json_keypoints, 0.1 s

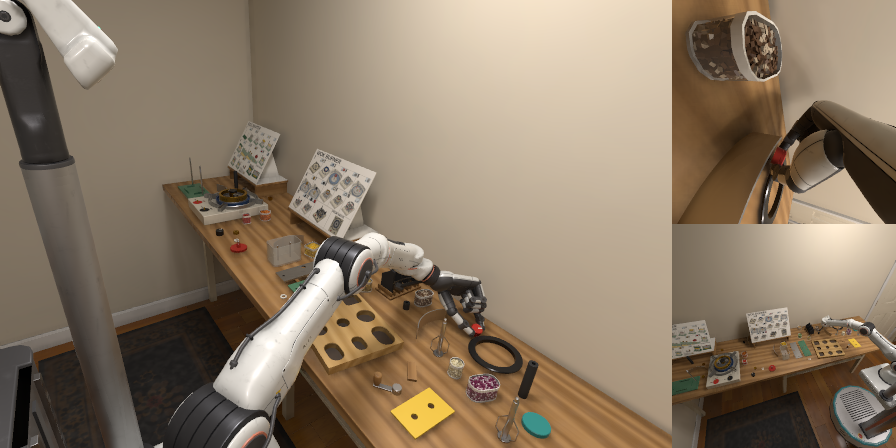R 853 99 25, 1 -77 -64, 100 1 0, 15, tips 21 41 176, 22 90 178, 10 64 89, -14 60 80, -31 60 72. Base. Camera -27 -384 748, 53 74 -41, 82 -56 5
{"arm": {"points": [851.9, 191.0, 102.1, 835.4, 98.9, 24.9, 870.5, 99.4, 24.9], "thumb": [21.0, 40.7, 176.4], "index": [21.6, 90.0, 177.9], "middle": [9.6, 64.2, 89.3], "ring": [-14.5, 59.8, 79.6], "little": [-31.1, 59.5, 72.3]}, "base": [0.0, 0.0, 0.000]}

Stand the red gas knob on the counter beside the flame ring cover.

{"arm": {"points": [851.7, 191.3, 101.1, 842.6, 99.4, 23.8, 863.0, 99.7, 23.7], "thumb": [22.3, 55.8, 172.6], "index": [23.7, 76.9, 174.4], "middle": [9.5, 63.6, 89.7], "ring": [-14.8, 60.2, 79.2], "little": [-30.6, 59.5, 72.4]}, "base": [0.0, -0.1, 0.000]}
